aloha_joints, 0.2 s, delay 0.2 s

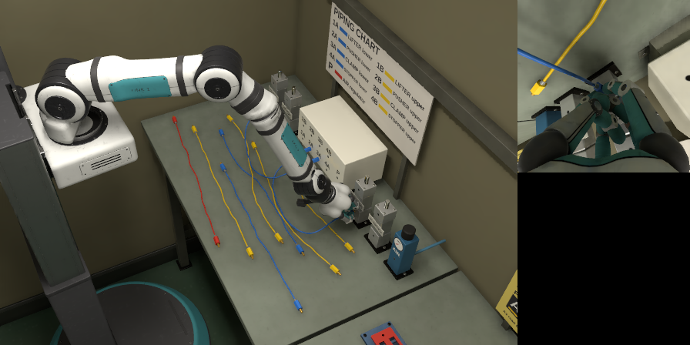R joints 31 75 78 -68 -18 44, 696 -305 57, 60 -3 -80, 80 -4 60, 22, tips 0 32 91, 10 -4 145, -3 -10 124, 8 -14 107, -10 -3 145. Torso joints 940. Base. Camera -77 -1137 1398, 34 60 -73, 87 -49 0
[0.549, 1.305, 1.369, -1.193, -0.313, 0.764, 0.14, 0.000, 0.032, 0.091, 0.010, -0.004, 0.145, -0.003, -0.010, 0.124, 0.008, -0.014, 0.107, -0.010, -0.003, 0.145, 0.940, 0.000, 0.000, 0.000]

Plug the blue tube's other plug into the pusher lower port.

[0.547, 1.309, 1.358, -1.200, -0.313, 0.773, 0.19, 0.000, 0.028, 0.100, 0.017, -0.006, 0.145, -0.012, -0.016, 0.111, 0.012, -0.016, 0.094, -0.017, -0.006, 0.145, 0.940, 0.000, 0.000, 0.000]
